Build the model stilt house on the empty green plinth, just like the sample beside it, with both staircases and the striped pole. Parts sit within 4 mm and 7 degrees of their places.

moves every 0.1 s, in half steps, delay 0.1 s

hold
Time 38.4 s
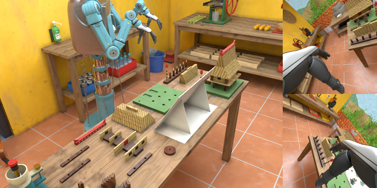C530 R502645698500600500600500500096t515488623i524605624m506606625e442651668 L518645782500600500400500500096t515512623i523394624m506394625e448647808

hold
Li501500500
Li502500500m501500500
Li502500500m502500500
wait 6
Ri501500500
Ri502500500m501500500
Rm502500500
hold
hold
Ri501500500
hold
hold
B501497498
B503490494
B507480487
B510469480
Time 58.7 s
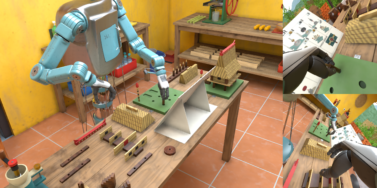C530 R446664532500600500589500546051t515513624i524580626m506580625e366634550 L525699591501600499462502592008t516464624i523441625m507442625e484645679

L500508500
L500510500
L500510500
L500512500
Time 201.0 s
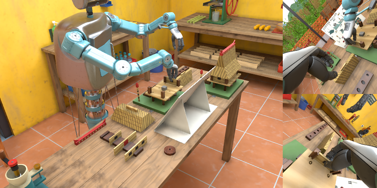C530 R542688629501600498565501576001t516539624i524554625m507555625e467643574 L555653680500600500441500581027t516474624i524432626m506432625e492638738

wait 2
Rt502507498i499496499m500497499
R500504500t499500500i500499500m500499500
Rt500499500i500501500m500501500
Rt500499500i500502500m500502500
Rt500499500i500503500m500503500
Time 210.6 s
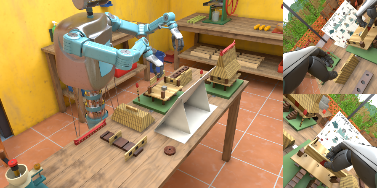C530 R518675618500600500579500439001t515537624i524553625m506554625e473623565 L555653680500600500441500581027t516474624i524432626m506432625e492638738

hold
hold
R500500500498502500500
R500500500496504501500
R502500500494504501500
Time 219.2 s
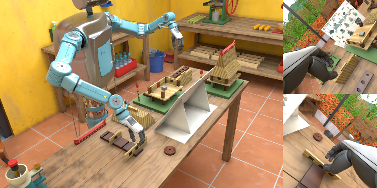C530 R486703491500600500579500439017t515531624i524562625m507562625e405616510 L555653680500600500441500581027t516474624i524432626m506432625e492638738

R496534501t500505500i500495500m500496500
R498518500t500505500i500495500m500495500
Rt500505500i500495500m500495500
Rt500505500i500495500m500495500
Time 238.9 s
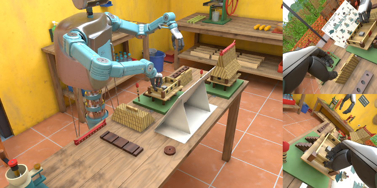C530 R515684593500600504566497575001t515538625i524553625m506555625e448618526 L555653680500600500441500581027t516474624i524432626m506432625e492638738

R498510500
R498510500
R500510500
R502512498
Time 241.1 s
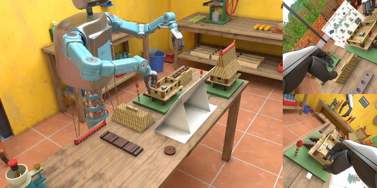C530 R503676582500600503564498576025t515526625i524567625m507567625e434613517 L555653680500600500441500581027t516474624i524432626m506432625e492638738

R427514430498494500500
R427526430498494502500
R433534433498496502500
R442538439498496502500
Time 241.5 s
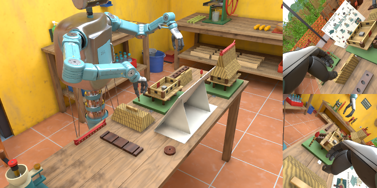C530 R488681567500600501562499579026t515526625i524567625m507568625e416613511 L555653680500600500441500581027t516474624i524432626m506432625e492638738

R448538448498496502500
R460530461498498502500
R472520475
R486510487
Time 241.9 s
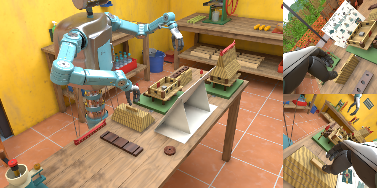C530 R479687559500600500560500580026t515526625i524567625m507568625e406613510 L555653680500600500441500581027t516474624i524432626m506432625e492638738

hold
hold
hold
R500522502
R497542504t500505500i500497500m500497500
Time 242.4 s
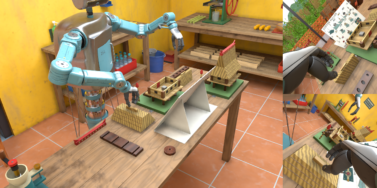C530 R478687558500600500560500580026t515526625i524567625m507568625e406614510 L555653680500600500441500581027t516474624i524432626m506432625e492638738

R497544504500498500500t500507500i500495500m500495500
R500534500t500507500i500495500m500495500
R500520500t500506500i500495500m500495500
Rt500506500i500495500m500495500
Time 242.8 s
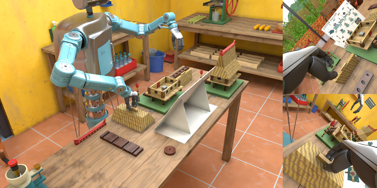C530 R478696559500600500560500580015t515533625i524562625m507563625e408616510 L555653680500600500441500581027t516474624i524432626m506432625e492638738

Rt500506499i500495500m500495500
Ri499499500m500499500
Rt500510497i499496498m499496498
Rt501518494i498492497m499493496
Rt502523491i498489496m499490495
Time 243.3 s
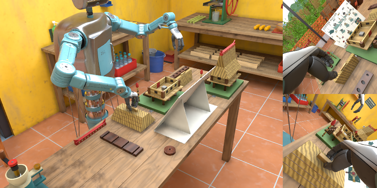C530 R478696559500600500560500580008t515536625i524559625m506559625e408616510 L555653680500600500441500581027t516474624i524432626m506432625e492638738

hold
Ri498489496
R500486500500502500500m499490495
R500458500500506500500
R500422500500508498500
R500396500500510498500
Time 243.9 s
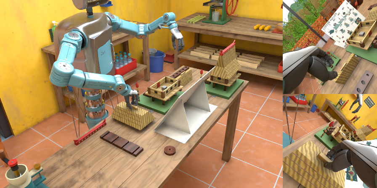C530 R478688559500600500562500578008t515536625i524559625m506559625e405613510 L555653680500600500441500581027t516474624i524432626m506432625e492638738

R502384500500512500500
R504382501500512500500
R507384505500516500500
R516388515500522502500e503472496
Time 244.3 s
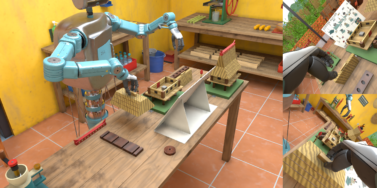C530 R479664559501600500570500572008t515536625i524559625m506559625e399608509 L555653680500600500441500581027t516474624i524432626m506432625e492638738

R528400525500528502500e529472499
R542416536500532500500
R552440542502538500500
R555462544502540500500
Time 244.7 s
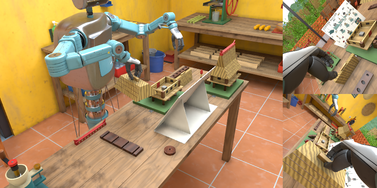C530 R487646565500600500584501554008t515536625i524559625m506559625e409603509 L555653680500600500441500581027t516474624i524432626m506432625e492638738

R559482547500540500500
R558494549500540498500
R558500551500540498500
R556502550500540500500
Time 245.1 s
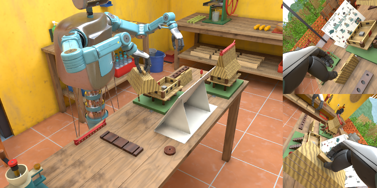C530 R499644575500600500596500528008t515536625i524559625m506559625e427600513 L555653680500600501441500581027t516474624i524432626m506432625e492638738

R554504552500540500500e592486543
R553504554500540498500e591488550
R552502552500540498500e586488556
R548504551500540500500
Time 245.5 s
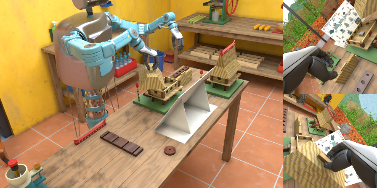C530 R510645586499600500600501499008t515536625i524559625m506559625e446598524 L555653680500600501441500581027t516474624i524432626m506432625e492638738

R544504550500538500500
R542504550500538500500
R540504552500540498500
R538506551500540498500
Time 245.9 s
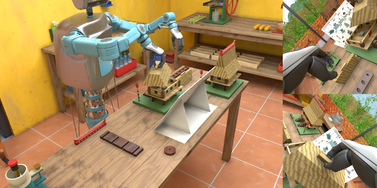C530 R519646597499600500596501471008t515536625i524559625m506559625e461597538 L555653680500600501441500581027t516474624i524432626m506432625e492638738

R535508553500538500500
R535512553500538500500e548500586
R532530550500536500500t501521492m500490496e540510582
R526554539500528498500e531526568
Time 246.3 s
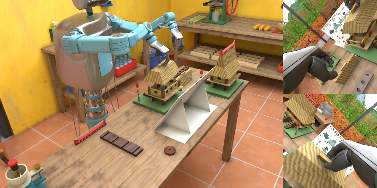C530 R527650607499600501584501446008t515536625i524559625m506559625e472598556 L555653680500600500441500581027t516474624i524432626m506432625e492638738

R516564525500518500500
R506554511
R500534502
R498514500
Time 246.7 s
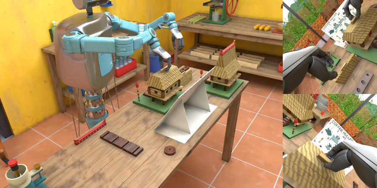C530 R529661611499600501579501439008t515536625i524559625m507560625e474605561 L555653680500600500441500581027t516474624i524432626m506432625e492638738

hold
hold
hold
R498500500498502498500
hold
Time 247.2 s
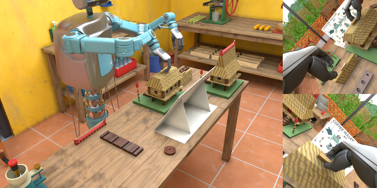C530 R528661611499600501580501439008t515536625i524559625m507560625e474605561 L555653680500600500441500581027t516474624i524432626m506432625e492638738

R498502502498502498500
R498506502
R498508502
R500508500
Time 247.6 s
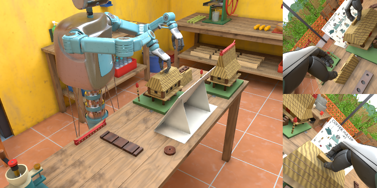C530 R528663611501600500579499438008t515536625i524559625m507560625e474606562 L555653680500600500441500581027t516474624i524432626m506432625e492638738

R500508500
R500510500
R500510500
R500508500
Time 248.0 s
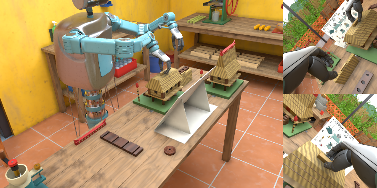C530 R528665611501600500579499438008t515536625i524559625m507560625e474607562 L555653680500600500441500581027t516474624i524432626m506432625e492638738

R500506500
hold
hold
R500504500t501511497i499494498m500495498 L510520490500492500500t500504500i500496499m500496500
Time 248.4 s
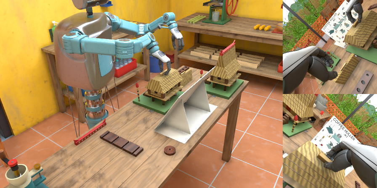C530 R528665611501600500579499438008t515536625i524559625m507560625e474608562 L555653680500600500441500581027t516474624i524432626m506432625e492638738

Rt500499500i500499500m500499500 L518542477500484500500i500496499
Ri500501500m500501500 L529566462500478500500i500496500
Rt500499500i500502500m500502500 L534580457500474500500
Rt500498500i500502500m500502500 L534590457500474500500
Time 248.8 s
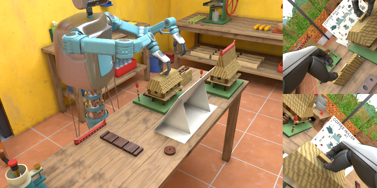C530 R528665611501600500579499438012t515534625i524561626m507561626e474608562 L560665674500600500430499571035t515478624i524427625m506428625e492643732

R498500500t500497500i500503500m500503500 L531592461500476500500
R498476498t500490500i500507500m500507500 L521590471500482500500
R495450491500496500500t500490500i500505500m500505500 L511582484498490498500
R481446472500484500500t500495500e482462452 L503564494
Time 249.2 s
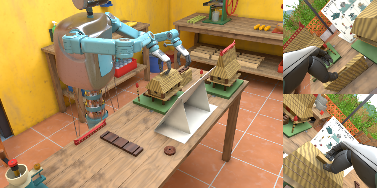C530 R528661610501600500579499439025t515527625i524567626m507567626e474605561 L565684667499600500421499562036t515478624i524427625m506428625e491650725

R462458453500470500500 L500542498500498498500
R452472441500464500500 L500522500
R450482440502462502500
R451484443500462502500t500501500
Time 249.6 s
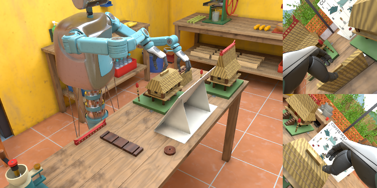C530 R519654599501600500591499460027t515525625i524567626m507567626e465600543 L565690667500600500421500561036t515478624i524427625m506428625e489652725

R453486443500462502500
R454490441500462500500e423492419
R454494439500462500500
R454498441500462502500
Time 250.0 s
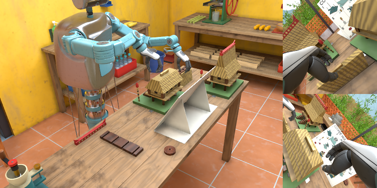C530 R509652587501600500599499486026t515526625i524567626m507567626e449599525 L565690667500600500421500561036t515478624i524427625m506428625e489652725

R455500443500462502500
R457504444502462502500
R457506442502462502500
R455508441500462502500
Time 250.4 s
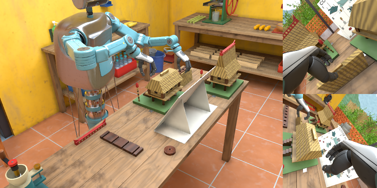C530 R499652575500600500599500514026t515526625i524567626m507567626e429601514 L565690667500600500421500561036t515478624i524427625m506428625e489652725

R454510441500462500500
R454514439500462500500
R454516439500462500500
R452518441498462502500
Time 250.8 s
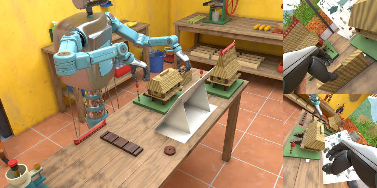C530 R490655563500600500592500540026t515526625i524567626m507567626e409604509 L565690667500600500421500561036t515478624i524427625m506428625e489652725

R454520441498462502500
R457520444500464502500
R462516449500468500500
R470512462500476500500
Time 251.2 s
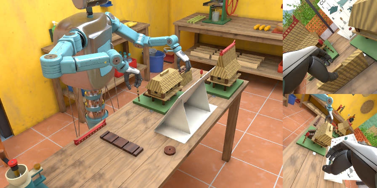C530 R480659551500600500579500562026t515526625i524567626m507567626e396605509 L565690667500600500421500561036t515478624i524427625m506428625e489652725

R480508476500482500500
R492504488
hold
hold
